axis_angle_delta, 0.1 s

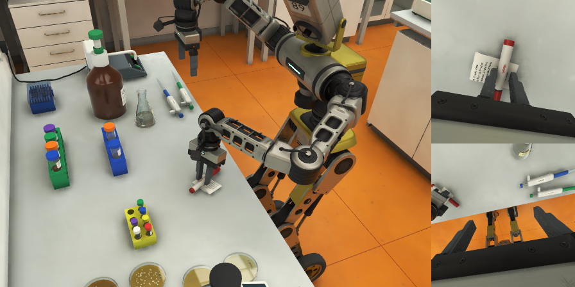R 458 -100 275, 0 0 -100, 0 -100 0, 110. L 502 167 17, 16 9 -98, 49 -87 0, 24. Camera 796 966 871, -29 -71 -64, -93 37 2

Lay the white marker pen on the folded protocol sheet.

right position: 0.0 0.0 0.0
left position: 0.0 -0.1 0.5
